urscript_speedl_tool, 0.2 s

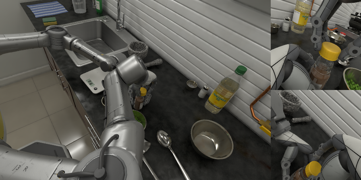R 79 538 477, 0 100 0, 63 0 78, 30, tips 15 29 133, 25 75 135, 6 76 135, -12 70 131. L 76 625 477, 4 59 -81, -100 0 -5, 39, tips 14 -21 134, 25 -75 135, 6 -78 136, -12 -74 131. Camera 666, 7 75 66, 100 -9 0

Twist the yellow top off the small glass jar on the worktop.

speedl(in_tool([-0.145, 0.046, -0.042, 0.00, 0.00, 0.12]), a=5) # right
rq_move(218) # right
set_thumb([-0.010, -0.071, 0.036]) # right
set_index([0.001, 0.043, 0.015]) # right
set_middle([0.000, 0.024, 0.007]) # right
set_ring([0.000, 0.000, 0.000]) # right
speedl(in_tool([0.009, 0.002, -0.006, 0.00, 0.00, 0.00]), a=5) # left
rq_move(155) # left
set_thumb([-0.001, 0.010, 0.002]) # left
set_index([0.000, -0.008, -0.002]) # left
set_middle([0.000, -0.011, -0.001]) # left
set_ring([0.002, -0.006, 0.000]) # left
